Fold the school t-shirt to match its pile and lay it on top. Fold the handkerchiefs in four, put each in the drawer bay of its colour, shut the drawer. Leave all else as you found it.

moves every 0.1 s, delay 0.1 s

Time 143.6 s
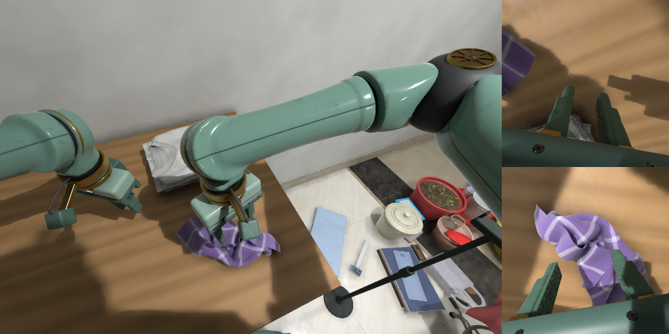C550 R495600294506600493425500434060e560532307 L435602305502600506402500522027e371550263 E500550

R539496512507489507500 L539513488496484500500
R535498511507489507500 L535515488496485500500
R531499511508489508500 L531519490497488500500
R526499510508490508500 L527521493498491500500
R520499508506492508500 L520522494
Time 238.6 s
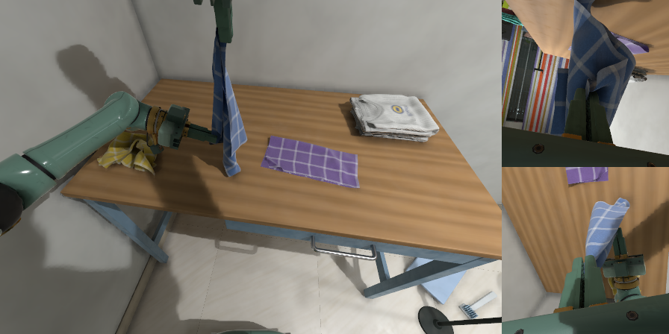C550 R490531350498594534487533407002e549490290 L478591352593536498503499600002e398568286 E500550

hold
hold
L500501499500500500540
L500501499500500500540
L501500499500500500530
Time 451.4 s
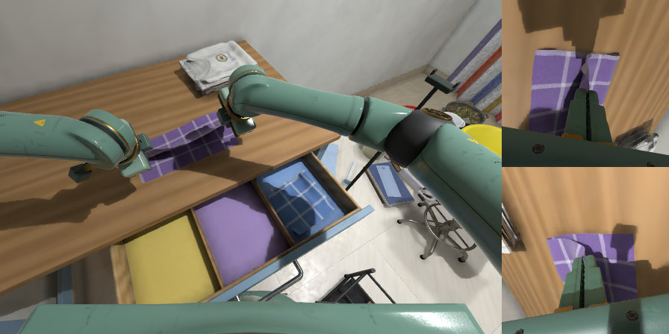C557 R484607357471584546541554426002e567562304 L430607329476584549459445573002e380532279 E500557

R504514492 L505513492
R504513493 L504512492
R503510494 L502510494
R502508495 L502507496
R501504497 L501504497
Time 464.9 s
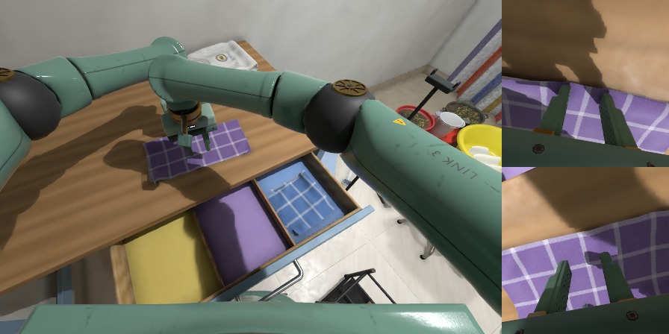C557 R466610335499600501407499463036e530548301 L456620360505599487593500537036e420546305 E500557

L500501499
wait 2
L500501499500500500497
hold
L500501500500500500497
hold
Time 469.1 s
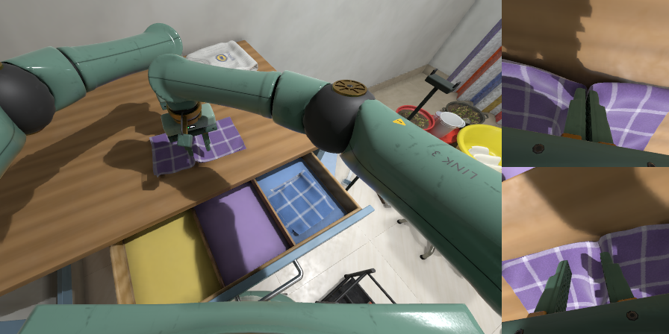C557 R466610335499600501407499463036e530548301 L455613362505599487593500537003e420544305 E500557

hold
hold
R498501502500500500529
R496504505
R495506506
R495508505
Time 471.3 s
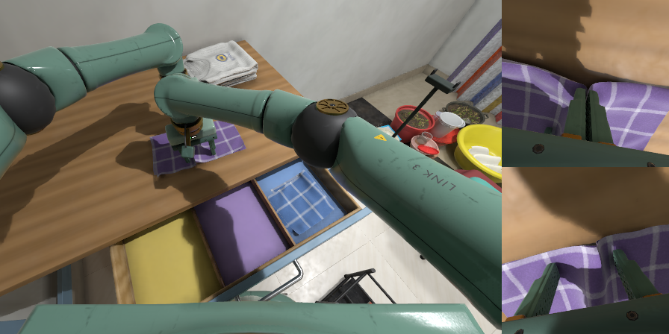C557 R464620337498600504407500463065e526553298 L455614362505599487593500537003e420544305 E500557

R500501499
R500502500
R500502500
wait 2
R500502500500500500497
hold
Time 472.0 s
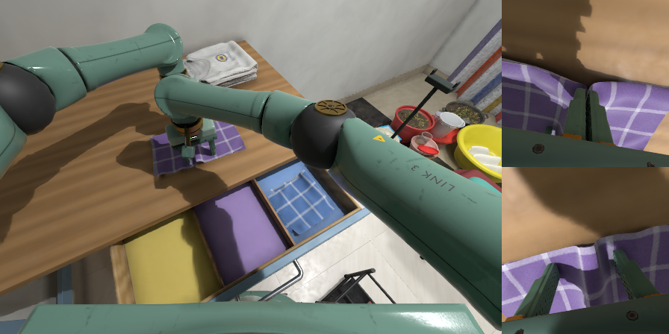C557 R464620337498600504407500463065e526553298 L455614362505599487593500537003e420544305 E500557

R500502499500500500497
hold
R500502500500500500497
hold
R500502499501500500497
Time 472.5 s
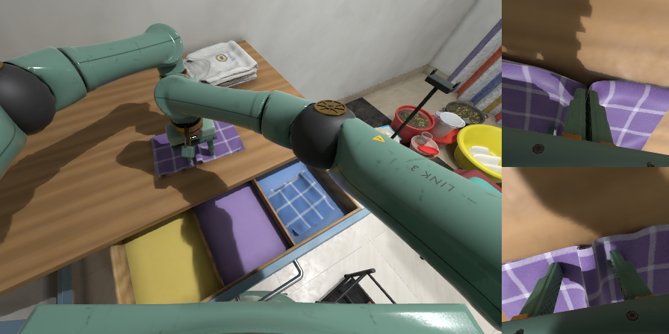C557 R464620337498600504407500463057e526553298 L455614362505599487593500537003e420544305 E500557

hold
R500502499500500500497
hold
R501502500500500500497
hold
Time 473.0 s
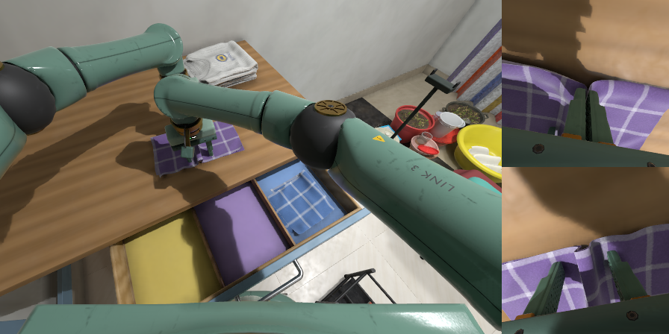C557 R464620337498600504407500463052e526553298 L455614362505599487593500537003e420544305 E500557

R501502500500500500497
hold
R500502500500500500497
hold
R500502499500500500497
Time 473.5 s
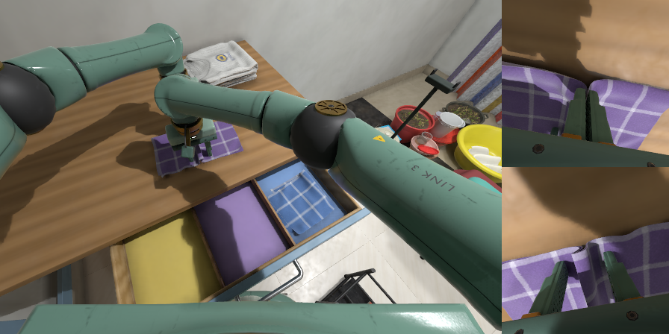C557 R464620337498600504407500463043e526553298 L455614362505599487593500537003e420544305 E500557

hold
R500502499500500500497
hold
R501502500500500500497
hold
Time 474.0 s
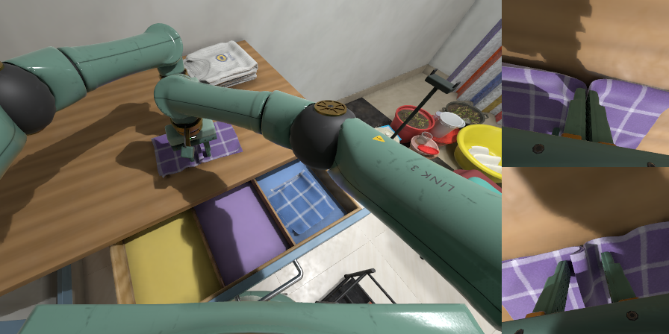C557 R464620337498600504407500463038e526553298 L455614362505599487593500537003e420544305 E500557

R500502500500500500497
hold
R500502499500500500497
hold
R500502499500500500497
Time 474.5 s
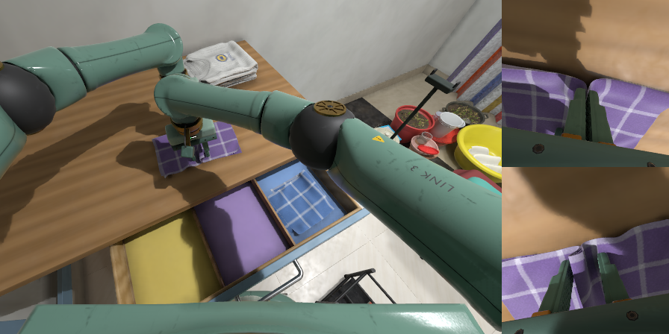C557 R464620337498600504407500463030e526553298 L455614362505599487593500537003e420544305 E500557

hold
R500502499500500500497
hold
R501502500501500500497
hold
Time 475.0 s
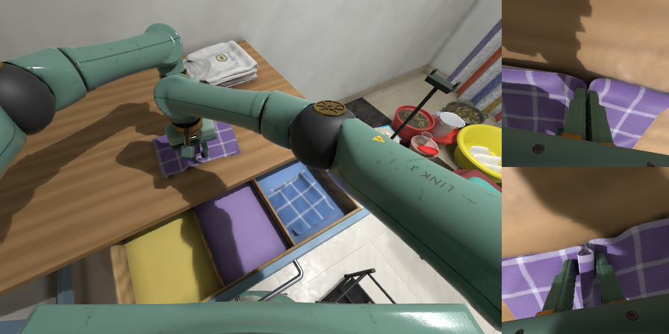C557 R464620337498600504407500463025e526553298 L455614362505599487593500537003e420544305 E500557

R500502500500500500497
hold
R500502499500500500497
hold
R500502499500500501497
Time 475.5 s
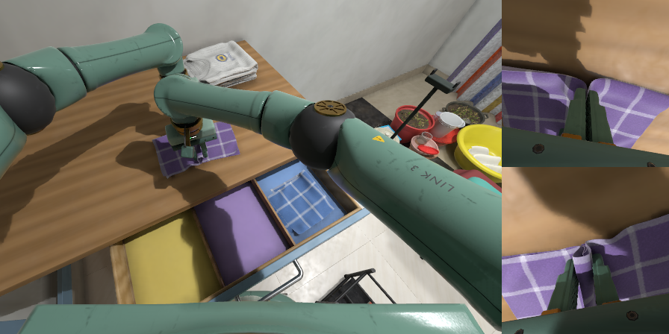C557 R464620337498600504407500463017e526553298 L455614362505599487593500537003e420544305 E500557

hold
R500502499500500500497
hold
R500502499500500500497
hold
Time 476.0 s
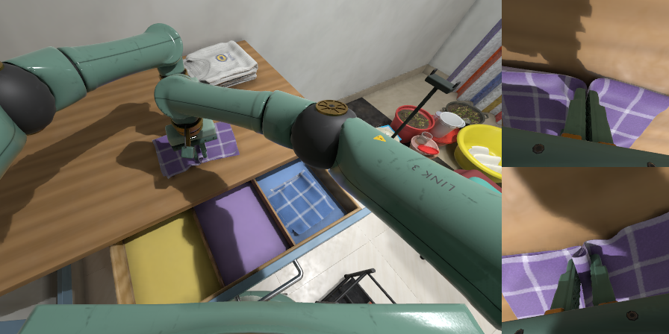C557 R464620337498600505407500463013e526553298 L455614362505599487593500537003e420544305 E500557

hold
hold
R500502499500500500494
R500502500500500500494
R500502500500500500495
R500502499500500500495
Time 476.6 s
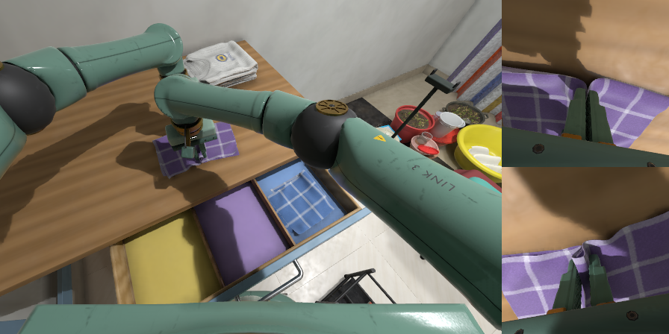C557 R464620337498600505407500463010e526553298 L455614362505599487593500537003e420544305 E500557

R500502499500500500495
hold
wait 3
R500498499 L500495499
R500493499 L500491498
R500489499 L500488498
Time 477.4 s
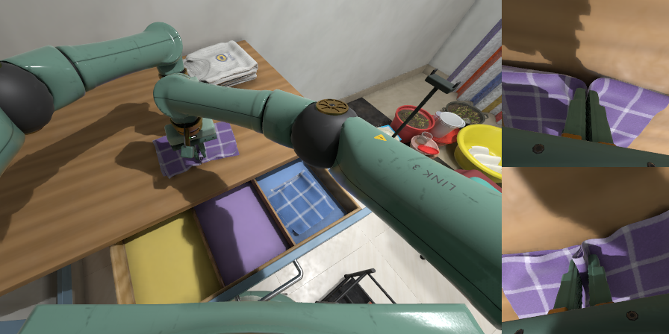C557 R464619337498600505407500463007e526553298 L455612361505599487593500537003e420543305 E500557

R500488499 L500487498
R500488499 L500488499
R500489499 L500490499
R501493499 L501494499
hold
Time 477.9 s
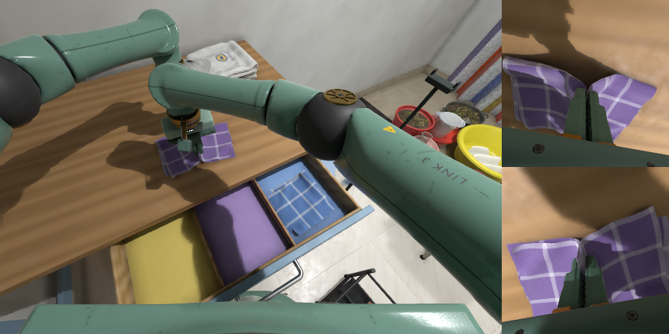C557 R464613337498600505407500463003e528550300 L455607361505599487593500537003e418540305 E500557

hold
R500499500 L500499499
hold
hold
R500497499 L500497500
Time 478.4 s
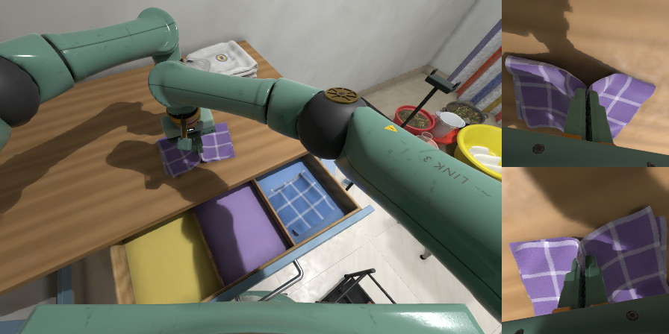C557 R464613337498600505407500463003e528550300 L455606361505599487593500537003e418540305 E500557

R500494499 L501494500
R500492499 L501492499
R501490499 L500491499
R501489500 L500489499e500491501
R501488500 L501487499
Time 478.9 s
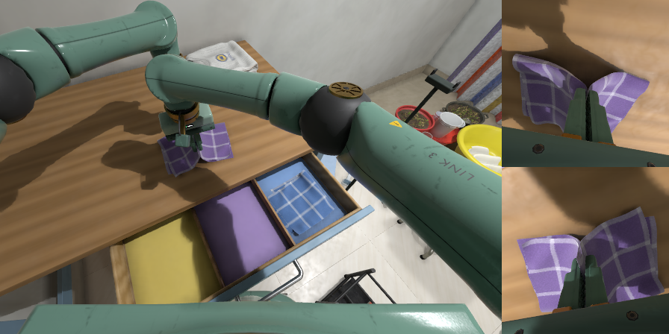C557 R464609337498600505407500463003e529548300 L455603361505599487593500537003e418539305 E500557

R501487499 L501487498
R501486498 L501487498
R501486498 L501486498
R501485497 L502484498
R502484497 L501484498
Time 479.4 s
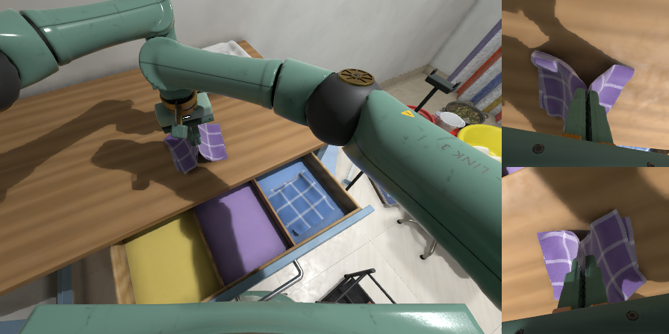C557 R465602336498600505407500463003e530545302 L456596360505599487593500537003e417534304 E500557

R502484497 L501483498
R503483498500499500500 L501482496499499500500
R504482497500496500500 L502481495499497500500
R506482496500494500500 L502481493500494500500
R508482495500492500500 L502482492500492500500
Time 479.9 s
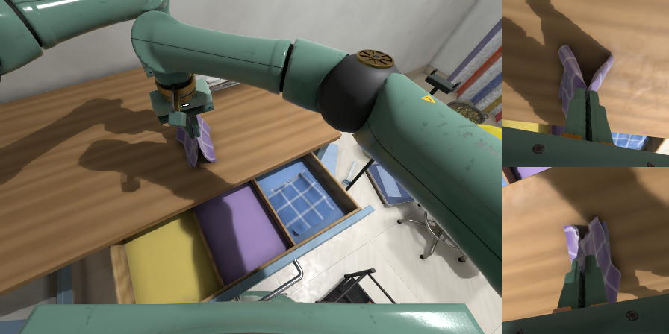C557 R466593335498600505409500460003e533540303 L456587359506599487592500540003e416529304 E500557

R508484495500491500500 L501484492500491500500
R509487496500490500500 L500487492500490501500
R508491497500490500500 L501491492500489501500
R508494498500489500500 L500495492500489500500e491490494
R508496498500488500500 L499496492501489499500
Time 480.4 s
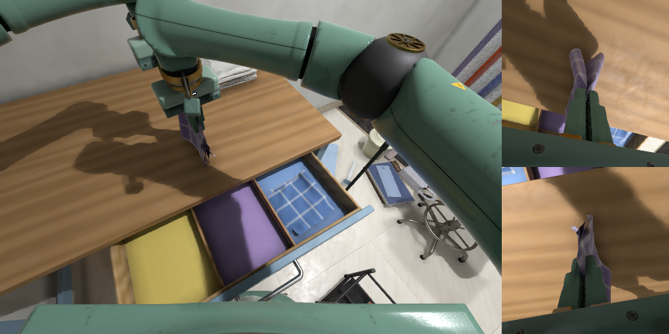C557 R471587334496600505417500444003e540537306 L457580355507599489583500556003e411524302 E500557

R508497498501488500500 L499496491501488500500
R508497498501487499500 L499496491501487500500
R509497499501486499500 L500497490501487499500
R508497500501486499500 L499497490501486499500
R508497500502486499500 L499498490501485499500
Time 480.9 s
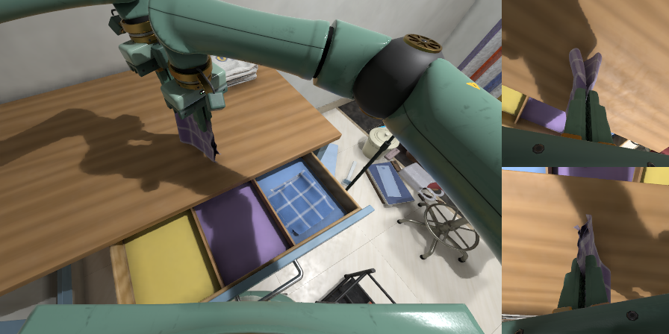C557 R475585333496600505433501426003e545538307 L456579350510599493568498573003e405520298 E500557

R508498501502485499500 L499498490502485499500
R508498501502484499500 L499498489502484499500
R507498501502484499500 L499498488502484499500
R507498501502484499500 L500498488502484500500
R506499501502485500500 L500498488502485500500
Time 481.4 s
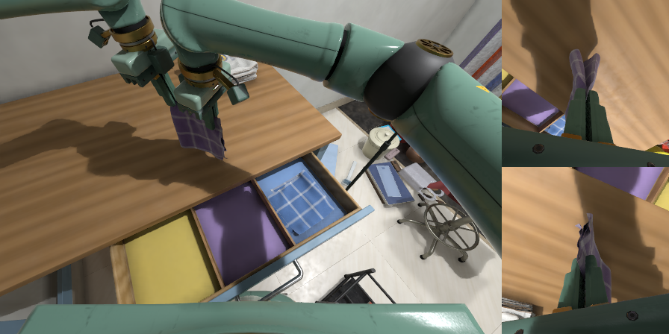C557 R479584334496600508456505410003e549539308 L456578345513599501544494590003e398517293 E500557

R506499502502485500500 L500498488502485500500
R504499502502485500500 L501498489502486499500
R504499502502486500500 L501499490501486499500e496492494
R504499502502487500500 L501500491501486500500e497490494
R504499502503486500500 L502499490502486500500
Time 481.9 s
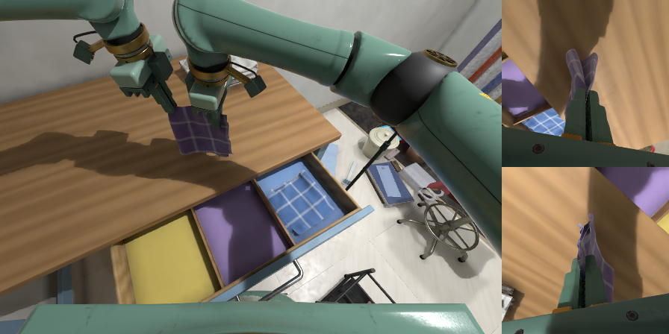C557 R481584336493599510482509402003e553542308 L456578339512599507518491598003e394514289 E500557

R503500501503486500500 L502499490502487500500
R502499502502487500500 L502499490502487501500
R502500502502487501500 L502500490502487501500
R503500503502487501500 L502500491503487501500
R502500502503487501500 L502500491502487500500
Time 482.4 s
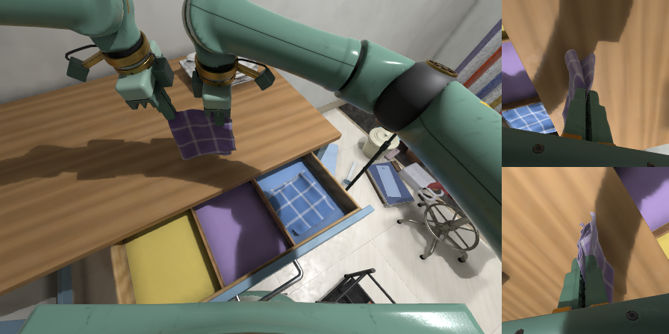C557 R483584337489599512507513401003e556545308 L457578334509599514494486599003e393509287 E500557

R501500502503488501500 L503500491502488500500
R501500502502488501500 L503500491502488501500
R501500502502489501500 L503500492502489501500
R501500501502490501500 L503500492502489501500
R500500501502490501500 L503501493502490501500
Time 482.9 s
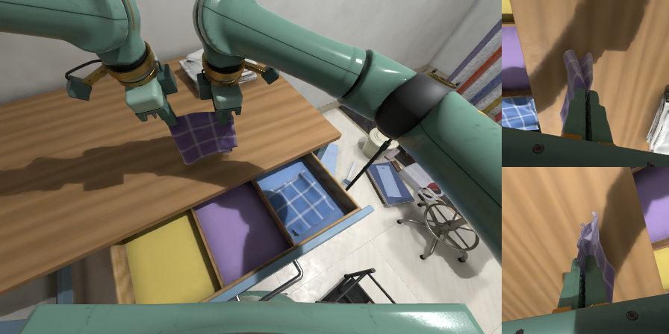C557 R483585338485598513528517406003e558549307 L458578330504598519472482594003e394506286 E500557

R500501501502491501500 L503500494502491501500
R500501501502492501500 L502500494502492501500
R499500501501493501500 L502500494501493501500
R499500501501494501500 L502500495501494501500
R499500501501495501500 L502500496501495501500
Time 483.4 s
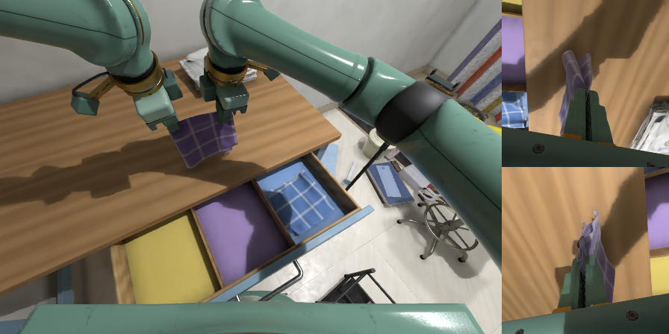C557 R483585339481597513542520412003e559552307 L460579327499597523458479588003e397502286 E500557

R500500500501495501500 L502500497501496500500
R500500500
L500500499500499500500
hold
hold
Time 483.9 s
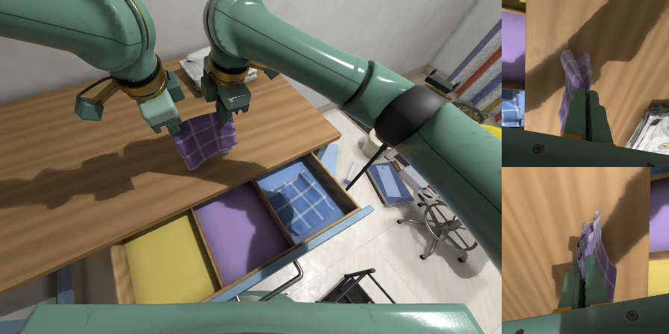C557 R483585339479597513547522414003e559553307 L460579326497597524454478586003e399501287 E500557

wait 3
R500502498501500500500 L500502498501500500500
R500505496 L501504496501500501500
R500507495501500501500 L501507494502500501500
R501508494502500501500 L502508493502500501500
R502510493502500501500 L502510491502500501500
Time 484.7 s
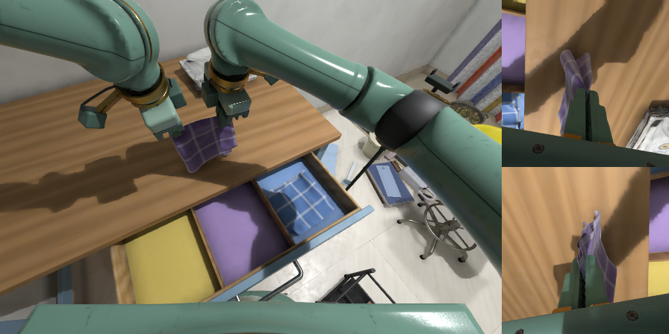C557 R483588338478597515546523414003e560555306 L460582325496597526454475586003e399501287 E500557

R502511492502500501500 L503512491502500501500
R502512490503500502500 L504513490502500501500
R503513489503500502500 L504514488503500501500
R504513489502500501500 L505514486503500501500
R504513488502500501500 L506514485502500501500e513499507
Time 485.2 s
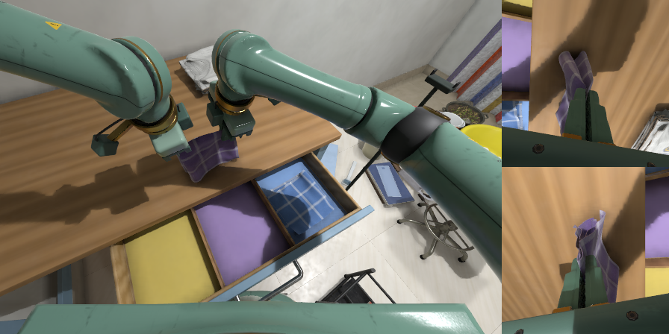C557 R484594333476595519545529416003e565561304 L462588319494595530455471584003e402502290 E500557

R505513487 L507514483501500501500e515499508
R507512485 L508514481
R508511484e510512493 L510514480
R508511483 L511514480
R509511484 L511514480
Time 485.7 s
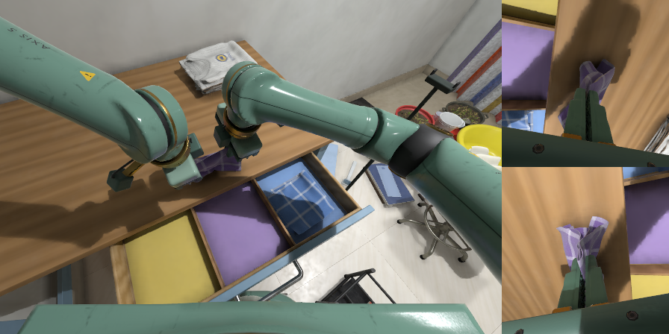C557 R487601326475595521545530416003e570567302 L467596310493595531455469584003e410503294 E500557

R509512484 L511514481
R508513484499500499500 L510515481499500499500
R508513484498499499500 L509515482498500499500
R507514485497499499500 L508516484497500499500
R508514486497500498500 L509517485497500498500
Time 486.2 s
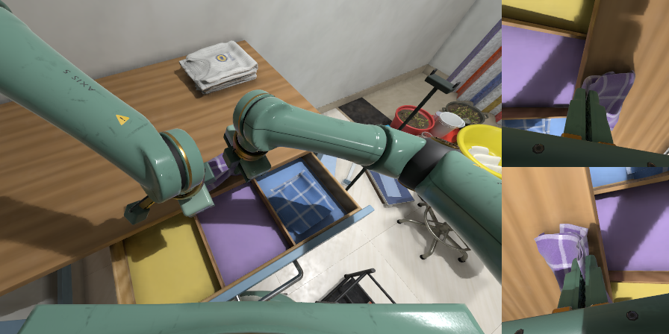C557 R492608318476595519546529416003e575572298 L472604301494595530455471584003e420507300 E500557

R507513486497500498500 L508518485497500498500
R507514486496500498500 L508518484497500498500
R507514486496500498500 L508517484496500498500
R507513486496500498500 L508517485496500498500
R507514486496500498500 L507517485496500498500
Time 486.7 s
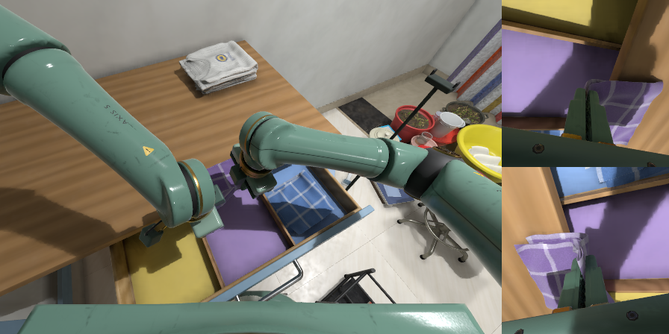C557 R496615311479597513547522414003e578575296 L476614293497597523454478586003e425516304 E500557

R507515487496500498500 L507517485496500498500
R507515488496500498500 L507517486496500497500
R508515488496500498500 L506518487496500497500
R508515487496500497500 L506517486496500498500
R507515487496500497500e503510493 L507516486496500498500
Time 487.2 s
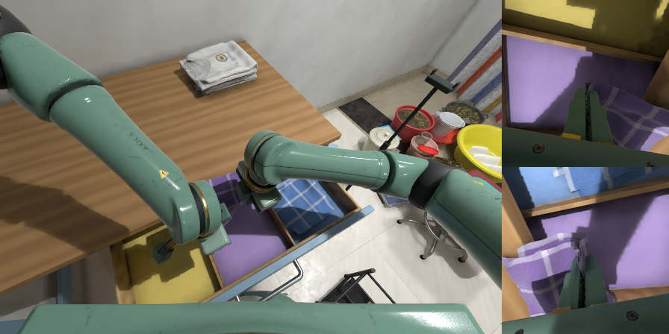C557 R500624304483598506547514413003e581578293 L480624286501599517453486587003e428527307 E500557

R507515487496500497500 L507516486495500498500
R507515487495500498500 L507516486495500497500
R507516487495500497500 L507515486495500497500
R507515488495500497500 L506514487494500497500
R506514487494500497500 L506513487494500497500
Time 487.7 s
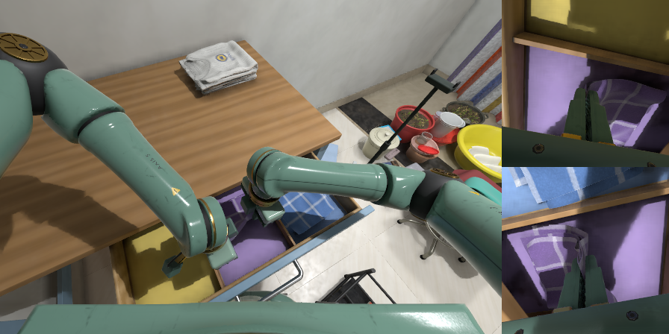C557 R503632297488599498548504412003e582583289 L484632279506599508453495588003e430537307 E500557

R506513487494500497500 L506512488495500497500
R506511488495500498500 L506511487495500498500
R507510488497500498500 L506510487496500498500
R507509488498500498500 L506509488497500498500
R506507489498500499500 L505508488498500499500
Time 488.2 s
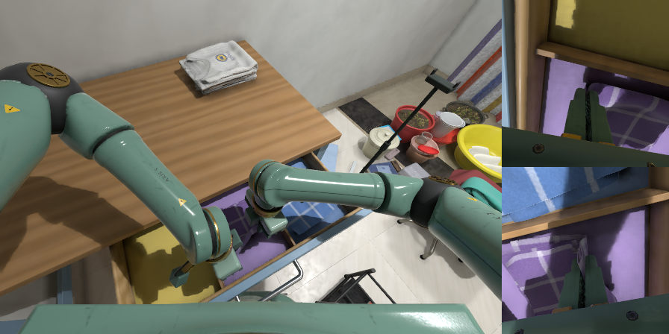C557 R506639290492599489548494412003e583585287 L487638272510599500453505588003e430545307 E500557

R505505491498500499500 L505506489498500499500
R505504492498500499500 L505506490
R505504493 L504505492
R504504494 L502504493498500500500
R503503496 L501502495
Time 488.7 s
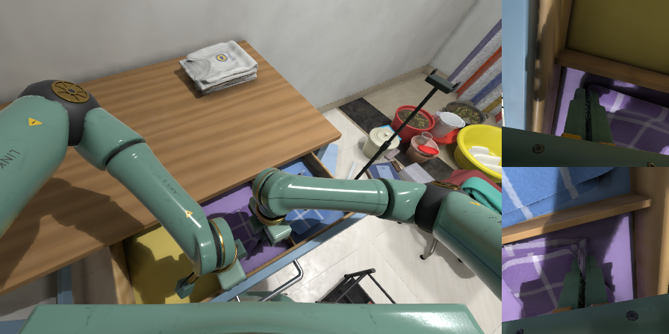C557 R509641286493599487548491413004e585586285 L490641268512599498453508588003e433551306 E500557

R502503498499500499500 L500501498499500500500
hold
hold
hold
R501503500500500500514 L499500499500500500515
hold
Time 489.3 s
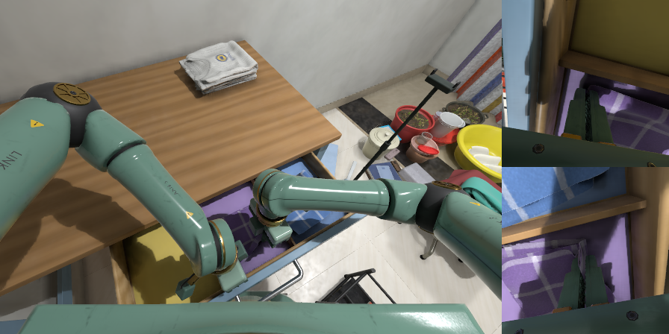C557 R509641285494599486548491413004e585586285 L490642267512599497453509588003e433552306 E500557

R501503499
hold
hold
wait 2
R501499497
R503498494 L501499499499500500500
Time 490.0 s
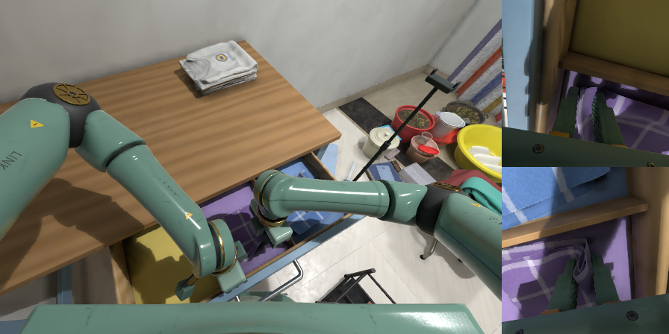C557 R509642285494599486548490413018e585587284 L490642267512599497453509588018e433552306 E500557

R505498491499500499500 L501497499
R506497490 L501495500499500500500
R506495490498500499500 L500493500498500499500
R505493490497500499500 L500491499496500498500
R503489491497500498500 L500488499495500497500
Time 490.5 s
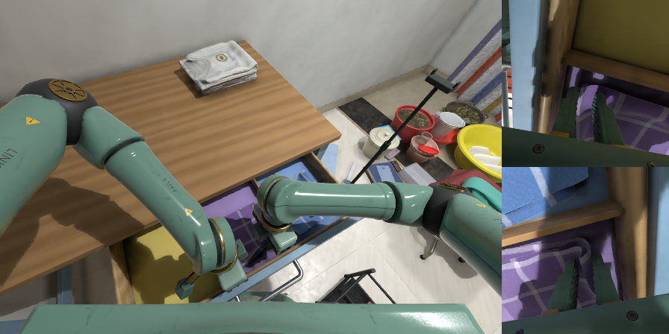C557 R512640281495599484548489413018e587586284 L490640267513599495453511587018e432550306 E500557

R502485494497500498500 L500485500496500497500
R501480497497500498500 L500482501496500498500
R500477499e497488511 L499480502496500498500
R498476503 L496479508
R495476508 L492478515
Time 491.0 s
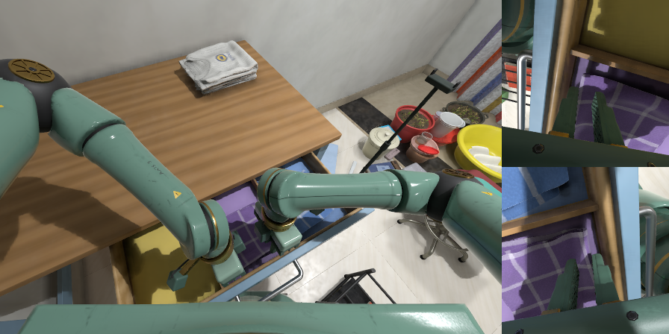C557 R513632279498598480547483413018e587581289 L490632267517598487453520586018e426543306 E500557

R493476512501500501500 L488476521
R492475515502500501500 L485475525
R493476516502500502500 L483476525
R494477517502500502500 L482477524502500500500
R497478519502500503500 L482477523503500501500
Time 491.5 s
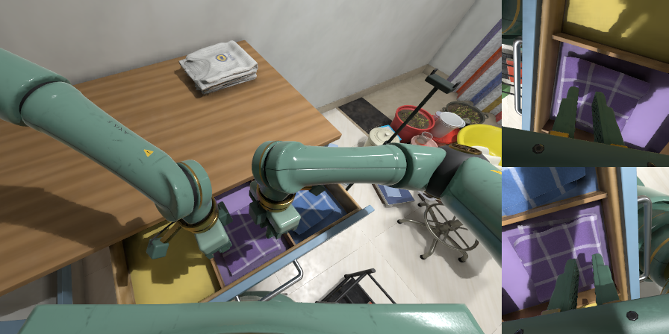C557 R510619285496598482547486413018e584572296 L484619278518597486454521586018e415528303 E500557

R498478522503500503500 L480478524503500501500
R500478524503500503500e503489504 L478478525503500500500
R500478526503500503500 L476479524503500500500
R501480527503500503500 L475479524504500501500
R502481527503500503500 L476480523503500501500
